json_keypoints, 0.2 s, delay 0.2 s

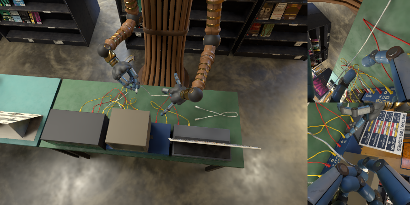R 571 -133 1083, 55 69 -48, 78 -22 58, 0, tips 0 15 156, 10 0 179, 0 -24 111, -10 0 179. L 523 64 937, -37 -53 -76, 4 81 -58, 25, tips 0 22 163, 143 0 160, 0 -23 163, -146 0 158. Base. Camera 1102 57 2061, -41 -7 -91, -10 99 -3
{"right": {"points": [505.5, -215.2, 1140.2, 563.2, -130.5, 1076.9, 578.9, -134.8, 1088.6], "thumb": [0.0, 15.3, 156.1], "index": [10.2, -0.3, 178.8], "middle": [-0.1, -23.7, 111.3], "ring": [-10.0, -0.2, 178.6]}, "left": {"points": [567.4, 126.9, 1028.4, 524.2, 81.9, 923.4, 522.2, 45.1, 949.7], "thumb": [0.0, 22.3, 162.7], "index": [143.0, 0.2, 160.2], "middle": [0.0, -22.5, 162.7], "ring": [-145.7, 0.2, 157.5]}, "base": [0.0, 0.0, 0.000]}

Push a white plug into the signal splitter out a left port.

{"right": {"points": [504.4, -187.0, 1112.3, 565.2, -123.8, 1029.8, 581.0, -126.5, 1041.7], "thumb": [0.0, 18.7, 152.6], "index": [-4.5, -1.0, 170.0], "middle": [-0.1, -25.7, 113.1], "ring": [5.6, -0.1, 168.7]}, "left": {"points": [572.1, 119.0, 1023.7, 528.9, 74.1, 918.7, 527.0, 37.1, 945.2], "thumb": [0.0, 22.5, 162.4], "index": [146.7, 0.2, 156.7], "middle": [0.0, -22.6, 162.7], "ring": [-144.9, 0.3, 158.3]}}
